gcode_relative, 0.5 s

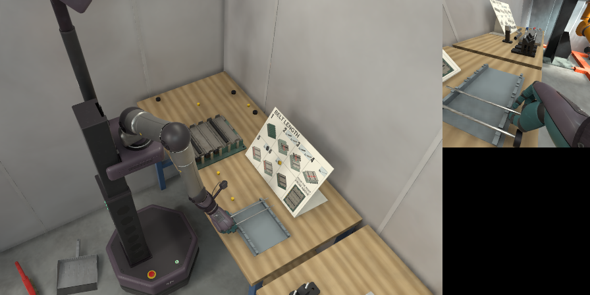R 290 -438 33, 49 0 -87, 1 -100 0, 3, tips 15 34 124, 16 60 125, 6 44 74, -10 41 66, -21 39 59. Base. Camera -173 -1131 1488, 32 57 -75, 87 -49 1

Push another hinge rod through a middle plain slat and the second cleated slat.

G91 G1 X0.2 Y-0.1 Z-3.1 A0.0 B0.0 C0.0 S0.5
M100 (thumb) 0.2 5.6 0.1
M100 (index) 1.5 -6.8 0.3
